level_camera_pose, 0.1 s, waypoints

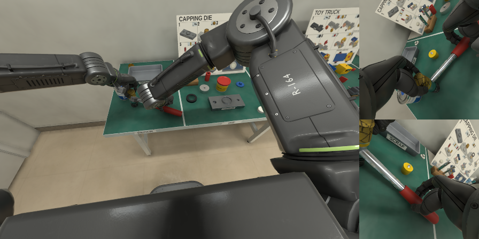R -75 453 367, 0 100 0, 27 0 96, 19, tips 13 22 104, 20 54 105, 6 54 105, -9 36 47, -18 35 43. L -217 395 403, -13 99 3, -45 -3 -89, 19, tips 12 -17 105, 13 -58 106, 5 -38 53, -9 -36 47, -19 -35 42. Base. Camera 489, 0 84 55, 100 0 0
R481613342500600500527500596019t500500500i500500500m500500500r500500500l500500500 L446599351487599503455497411019t500500500i500500500m500500500r500500500l500500500 B500500500

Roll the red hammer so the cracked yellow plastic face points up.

R481614342500600500527500596005t503517495i498488496m500493497l501499501 L446599351487599503483501402003t502489498i501511498r500501500 B499499500
